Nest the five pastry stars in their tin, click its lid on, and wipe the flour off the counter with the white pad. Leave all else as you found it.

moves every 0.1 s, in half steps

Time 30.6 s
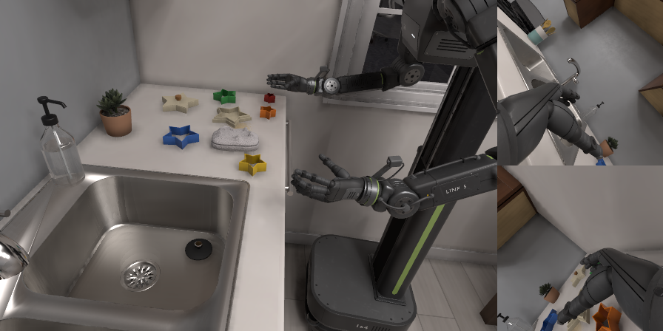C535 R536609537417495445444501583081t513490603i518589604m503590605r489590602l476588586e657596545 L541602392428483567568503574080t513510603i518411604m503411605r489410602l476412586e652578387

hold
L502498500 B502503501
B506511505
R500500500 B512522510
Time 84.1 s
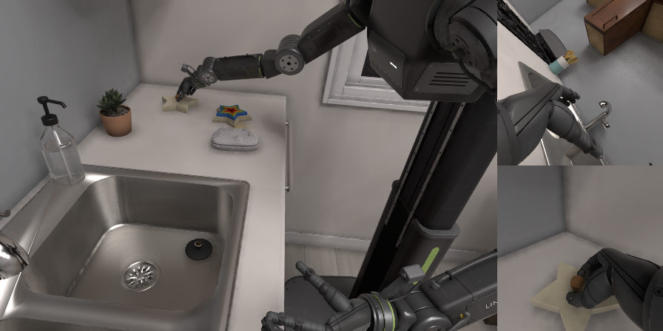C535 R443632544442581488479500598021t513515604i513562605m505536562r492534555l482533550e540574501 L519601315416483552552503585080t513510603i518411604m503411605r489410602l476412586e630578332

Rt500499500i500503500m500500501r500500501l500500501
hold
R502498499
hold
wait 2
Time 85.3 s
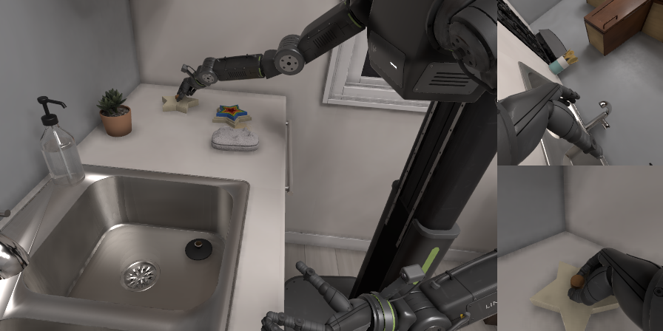C535 R443632544442581488479500598012t513522604i513557605m505536563r491534556l482533550e540574501 L519601315416483552552503585080t513510603i518411604m503411605r489410602l476412586e630578332

R503498501t500510497i501491497m500500497r500500497l501500498
Rt500508498i501493498
R503484501t500505499i500496499m500500497l501500498
R506460499500498500500i501495499m500500497r500500498l500500498
R519436496500492500500r500500498l500500498e553526529
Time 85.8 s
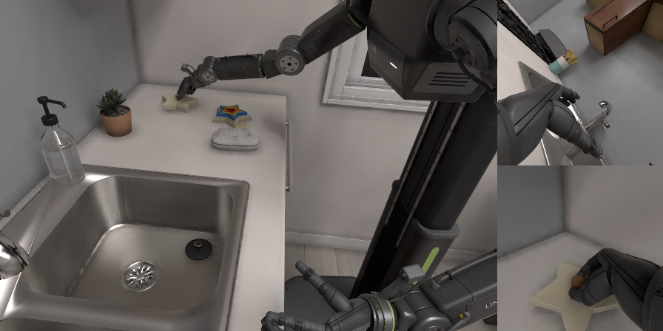C535 R443631544443581488479500598010t513524604i513556605m505536559r492534553l483533548e541575501 L519601315416483552552503585080t513510603i518411604m503411605r489410602l476412586e630578332

R538418489500482500500t501506499m500500497r500500498l500500498e581534545
R558422479500470500500t501507499i500493499r500500498l500500498e601534558
R575440469500460500500t501509498i500492498m500500497r500500498e613528563
R585464463500454500500t501510497i501490497r500500498l500501498e617516565
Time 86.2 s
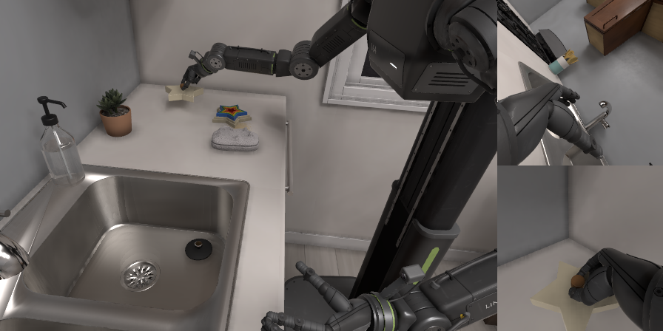C535 R448620543444581483470500595010t513524604i513556605m505537556r492534550l482533545e555580509 L519601315416483552552503585080t513510603i518411604m503411605r489410602l476412586e630578332

R591482461498452501500t501511497i502489497m500501498r500501498e618502567
R593494460498450501500t501512496i502488496
R594498462498450501500m500501499r500501499l500501499
R593498460498448501500t502513496i502487496r500501499
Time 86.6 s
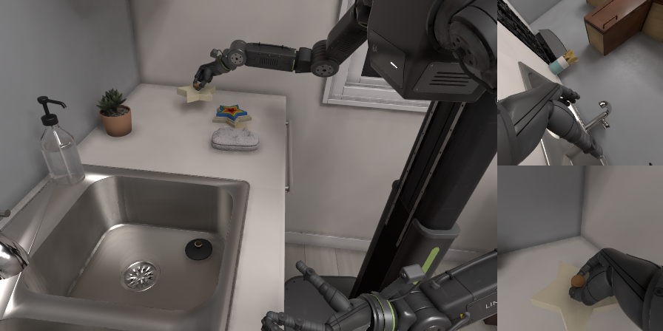C535 R462617536450581470448499585009t513524604i513555605m505537554r492534548l482534544e573580519 L519601315416483552552503585080t513510603i518411604m503411605r489410602l476412586e630578332

R593498460499450498500
R593498460499450498500
R593498460499450498500
R590500464497450499500
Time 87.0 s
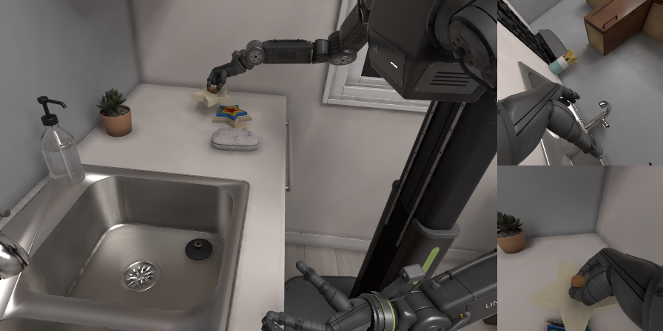C535 R479617529461581456425500566009t513524604i513555605m505538553r492535548l482535543e588572529 L519601315416483552552503585080t513510603i518411604m503411605r489410602l476412586e630578332

R586502464498452501500
R577508469498458501500
R562516474498468501500
R543518483500478500500
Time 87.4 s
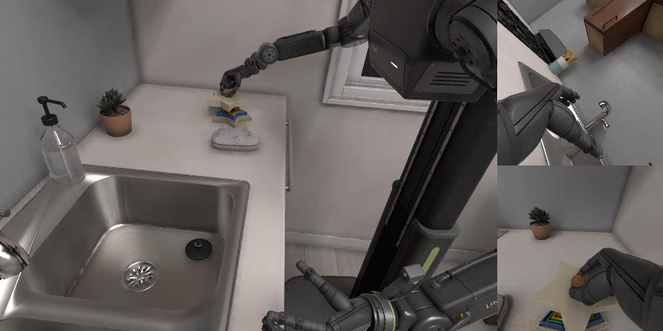C535 R491618523472581448411499546009t513524604i513555605m505538553r492535548l482535543e595561537 L519601316416483552552503585080t513510603i518411604m503411605r489410602l476412586e630578332

hold
hold
R505502497499498498500
hold
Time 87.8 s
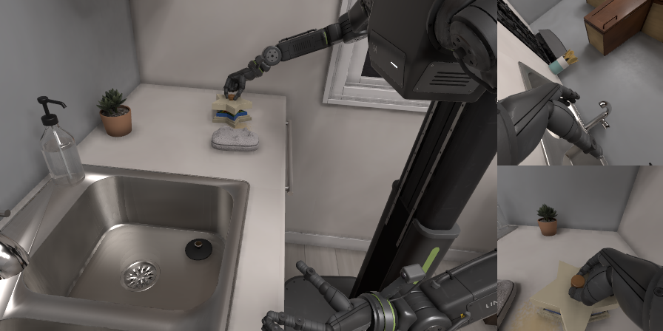C535 R494620522475581447409500542009t513524604i513555605m505538553r492535548l482535543e596558538 L519601315416483552552503585080t513510603i518411604m503411605r489410602l476412586e630578332

R502498499
hold
hold
R501510497503500501500
R500522496504500500500e495510496
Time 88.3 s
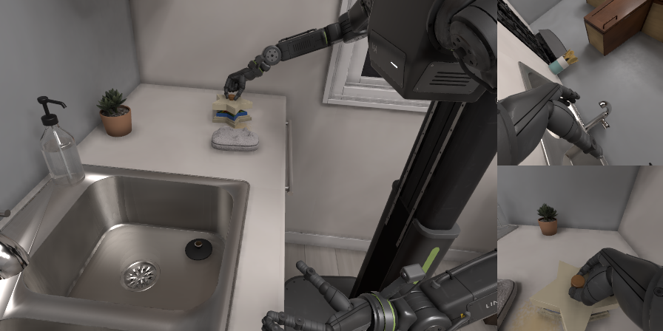C535 R494620522476581447409500542009t513524604i513555605m505538553r492535548l482535543e596558538 L519601316416483552552503585080t513510603i518411604m503411605r489410602l476412586e630578332

R500530493
R500532496
R501528497502500499500
R502524499
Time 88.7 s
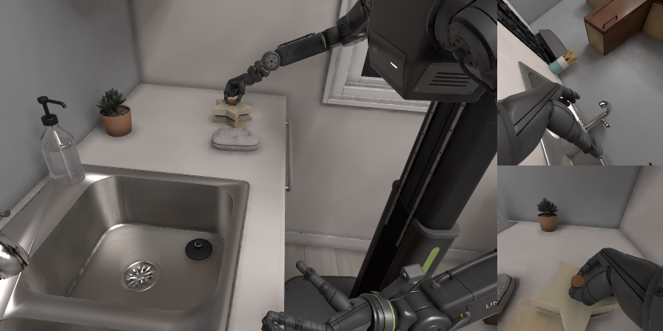C535 R494625522476582448409500542009t513524604i513555605m505538553r492535548l482535543e595561537 L519601315416483552552503585080t513510603i518411604m503411605r489410602l476412586e630578332

R502520499
R502518499
R502516499
R500514500
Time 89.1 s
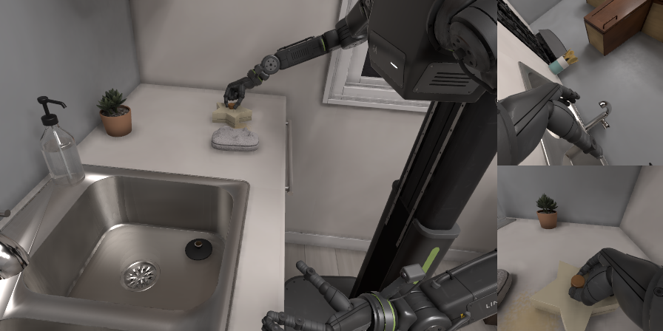C535 R494628522476582448409500542009t513524604i513555605m505538553r492535548l482535543e594563536 L519601315416483552552503585080t513510603i518411604m503411605r489410602l476412586e630578332

R502514499
R502516499
R502520499
R501524497
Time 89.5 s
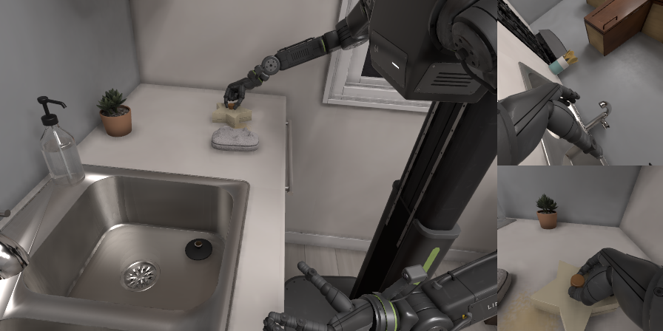C535 R494628522475582448409499542009t514524604i514555605m505538553r492535548l482535543e594563535 L520601315416482552552503585080t513510603i518411604m503411605r489410602l476412586e630578332

hold
R501522497
hold
hold
hold
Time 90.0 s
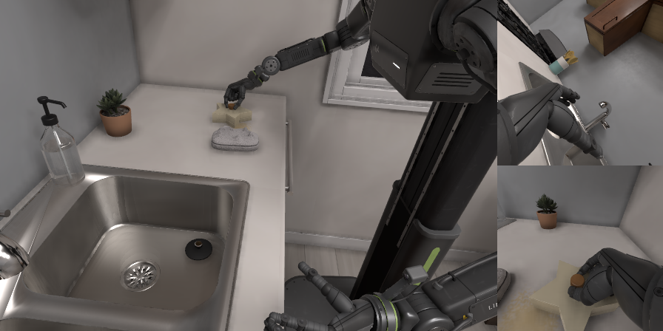C535 R494629522475582448409499542009t515524603i514555605m505538553r492535548l482535543e594563535 L520601315416482552552503585080t513510603i518411604m503411605r489410602l476412586e630578332

R500514496501502497500
R500508496
R500502496
R498494497
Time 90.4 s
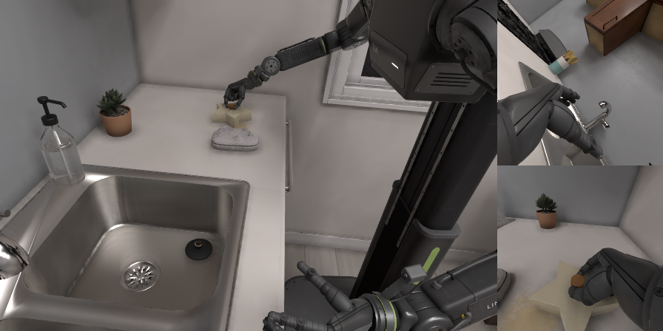C535 R494629522475582449409499542009t514525603i514555605m505538553r492535548l482535543e594563535 L520601315416483552552503585080t513510603i518411604m503411605r489410602l476412586e630578332

R500488496
R500482496
hold
hold
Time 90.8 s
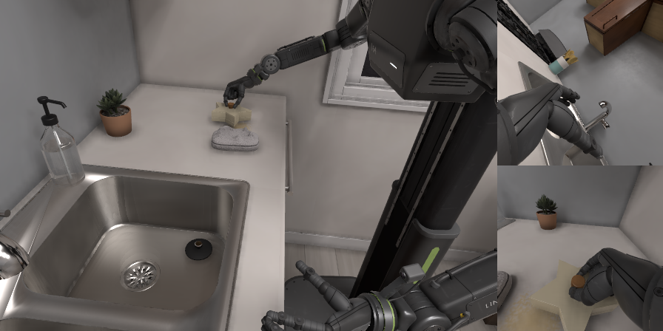C535 R494627521476582449409500542009t513525603i513555605m505538553r492535548l482535543e595563536 L519601316416483551552503586080t513510603i518411604m503411605r489410602l476412586e630578332

R502494499
hold
hold
hold
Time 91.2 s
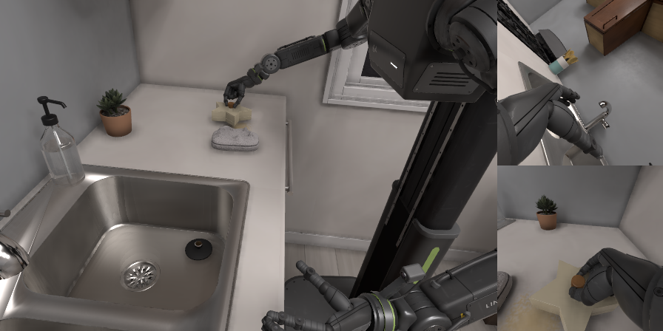C535 R494627521476582449409500542009t513525603i513555605m505538553r492535548l482535543e595562536 L519601316416483552552503585080t513510603i518411604m503411605r489410602l476412586e630578332

hold
hold
hold
hold
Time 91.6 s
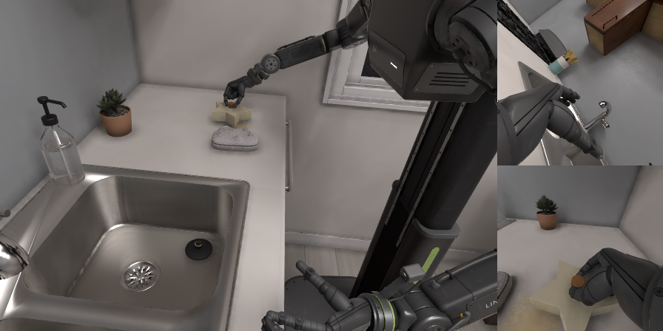C535 R494627521476582449409500542009t513525603i513555605m505538553r492535548l482535543e595562536 L519601316416483552552503585080t513510603i518411604m503411605r489410602l476412586e630578332

hold
R498496504500506500500
R494496509500512500500
R489496513500518500500
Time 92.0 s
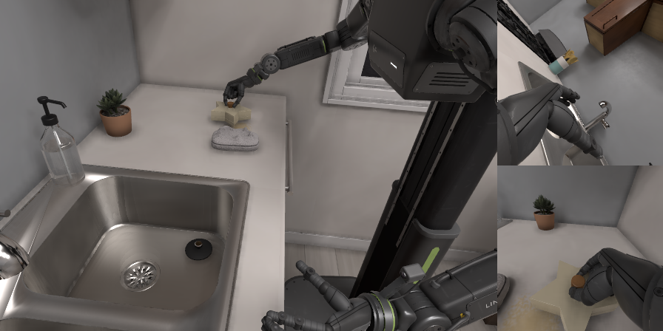C535 R493627522474582449411500545009t513525603i513555605m505538553r492535548l482535543e595563535 L519601316416483552552503585080t513510603i518411604m503411605r489410602l476412586e630578332

R486496515500520500500
R485494518500522500500
R484494519501524502500t503513496r500501499l500501500
R485494518503524501500
